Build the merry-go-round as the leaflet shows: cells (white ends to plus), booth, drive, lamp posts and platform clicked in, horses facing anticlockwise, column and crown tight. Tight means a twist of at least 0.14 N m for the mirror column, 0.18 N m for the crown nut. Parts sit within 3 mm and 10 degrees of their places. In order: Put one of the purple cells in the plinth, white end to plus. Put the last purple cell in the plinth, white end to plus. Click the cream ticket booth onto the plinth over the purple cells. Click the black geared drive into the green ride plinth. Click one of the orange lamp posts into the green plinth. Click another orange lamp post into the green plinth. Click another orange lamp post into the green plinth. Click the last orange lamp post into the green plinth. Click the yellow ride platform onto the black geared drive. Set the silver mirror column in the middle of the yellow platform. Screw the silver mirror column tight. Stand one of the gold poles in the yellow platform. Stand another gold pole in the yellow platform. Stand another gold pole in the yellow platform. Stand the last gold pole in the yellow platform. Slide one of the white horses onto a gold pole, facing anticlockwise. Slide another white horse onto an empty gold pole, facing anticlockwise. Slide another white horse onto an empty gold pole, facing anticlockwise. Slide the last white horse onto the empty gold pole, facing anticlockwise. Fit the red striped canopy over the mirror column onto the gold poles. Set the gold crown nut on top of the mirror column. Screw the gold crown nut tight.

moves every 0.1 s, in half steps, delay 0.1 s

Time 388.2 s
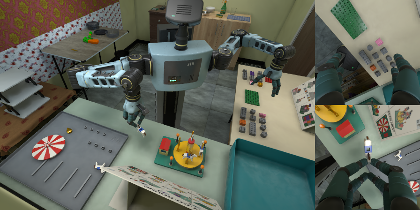C544 R479645371498600496429496430003t519494631i519513631m481506630r481495631e411612407 L658654442499600499554500416112t519566631i519434631m481434631r481566631e628608513

R677498503498450500500
R673498510498454500500
R671500514498458500500
R670508516498462500500e656486415
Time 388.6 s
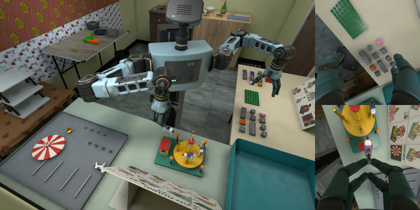C544 R507644371497600495450495413003t519494631i519513631m481506630r481495631e431609383 L659654442499600499554500416112t519566631i519434631m481434631r481566631e628608513

R662518517498468500500e650490435
R625530515498478498500e615498460
R581538512498486498500
R539540507
